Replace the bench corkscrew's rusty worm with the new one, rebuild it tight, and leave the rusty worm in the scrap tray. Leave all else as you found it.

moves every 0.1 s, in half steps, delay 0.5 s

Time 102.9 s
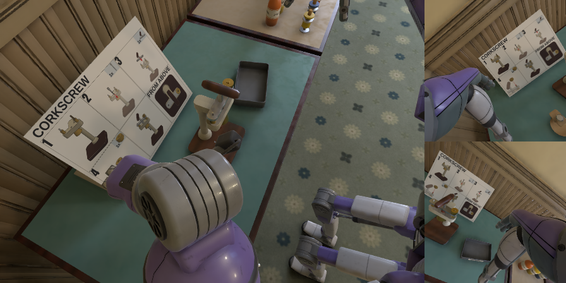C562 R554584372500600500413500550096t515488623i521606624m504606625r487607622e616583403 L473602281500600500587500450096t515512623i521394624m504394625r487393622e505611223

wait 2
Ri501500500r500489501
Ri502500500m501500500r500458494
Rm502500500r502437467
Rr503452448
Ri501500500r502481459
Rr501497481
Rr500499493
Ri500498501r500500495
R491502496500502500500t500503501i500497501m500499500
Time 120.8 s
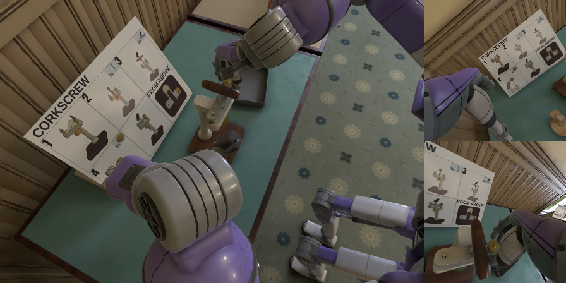C562 R508617353500600500457500590034t515522625i524571625m506571625r490540566e576571380 L473602281500600500587500450096t515512623i521394624m504394625r487393622e505611223

Rt500505500i500496500m500495500
Rt500500499i500496500m500495500
R500500500500494500500t500502499i500499500m499500500
R500500500500464500500t501510498i499496499m500497499r500500499
R500500500500432500500t502519495i499493498m500494497r500500497
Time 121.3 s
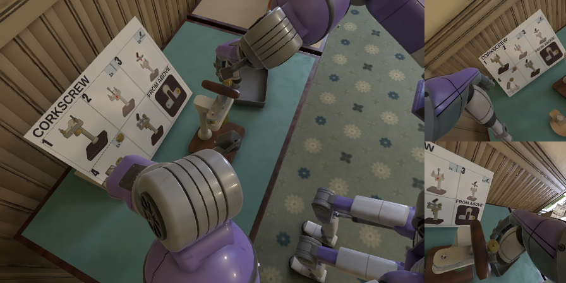C562 R508617353500600500457500590024t515527625i524566625m506567625r490540566e576571380 L473602281500600500587500450096t515512623i521394624m504394625r487393622e505611223

R500500500500416500500t502522493i498489497m500490496
R500500500498414500500r500500497
R498500501498412500500t501521493i498488496r500500497e552526546
R498500501500420500500t500516495i499491497m500493497r500500498
R500498500500450502500t500506498i500497499m500498499r500500501
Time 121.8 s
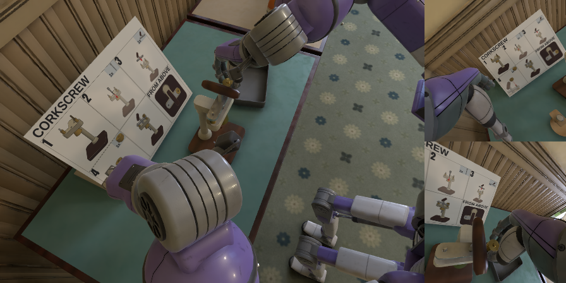C562 R508617353500600501435500576020t516530624i524565626m506564625r490540564e581572384 L473602281500600500587500450096t515512623i521394624m504394625r487393622e505611223

R500498500500482502500t500500499i500501500m500501500r500500502
Rt500499500i500502500m500502500
Rt500499500i500502500m500502500
Rt500499500i500503500m500503500
Rt500495500i500505500m500505500r500500501
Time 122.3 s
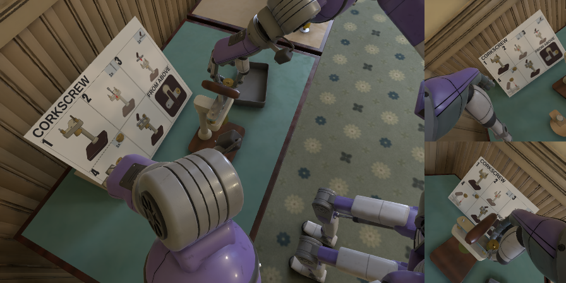C562 R508617353500600500401500516020t516530624i524565625m506564625r490540561e592579394 L473602281500600500587500450096t515512623i521394624m504394625r487393622e505611222

Rr500500502
Rr500500502
Rr500500502
R500502500500506500500
R500502500499536498500r500500501
R500500500499568498500
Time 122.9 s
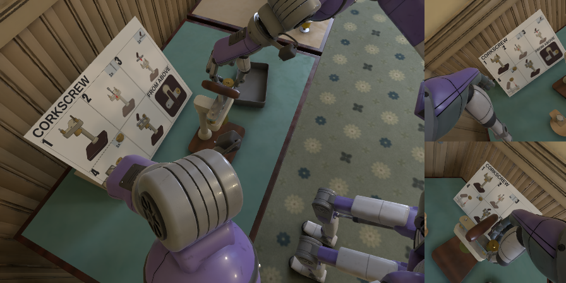C562 R508617353499600500401499514030t516525624i524570625m506569625r490540563e593579395 L473602281500600500587500450096t515512623i521394624m504394625r487393622e505611222

R499500498500582500500
R498500500502586500500e449468450
R500500500502588500500
R500498500502582500500
R500498500502550500500
